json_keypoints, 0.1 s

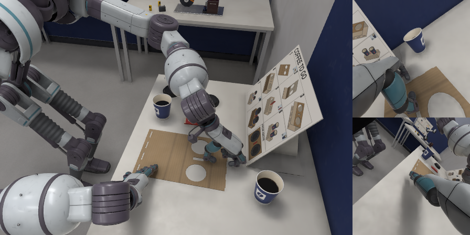R 613 -486 790, 14 -3 -99, 0 100 -3, 35, tips 72 128 92, 36 176 122, 6 191 124. L 848 -284 802, -7 0 -100, -100 0 7, 24, tips 24 -28 133, 25 -89 135, 8 -55 93. Camera 792 -825 1521, -14 71 -69, 98 20 0
{"right": {"points": [595.9, -482.5, 908.8, 612.7, -513.2, 790.8, 612.7, -457.8, 789.3], "thumb": [72.4, 127.9, 91.6], "index": [36.1, 176.0, 121.5], "middle": [5.7, 191.3, 124.1]}, "left": {"points": [856.2, -284.1, 922.0, 826.4, -284.1, 803.7, 870.1, -284.0, 800.8], "thumb": [23.9, -27.5, 133.4], "index": [25.0, -88.7, 134.6], "middle": [8.5, -54.7, 93.3]}}

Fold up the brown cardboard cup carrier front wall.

{"right": {"points": [596.1, -479.1, 900.4, 612.6, -512.7, 783.2, 612.7, -458.2, 780.3], "thumb": [72.4, 127.9, 91.7], "index": [37.5, 178.1, 118.6], "middle": [6.3, 190.9, 124.7]}, "left": {"points": [856.4, -283.6, 919.7, 826.4, -283.6, 801.4, 870.4, -283.6, 798.5], "thumb": [24.1, -27.0, 133.4], "index": [24.9, -89.1, 134.7], "middle": [8.5, -54.7, 93.2]}}
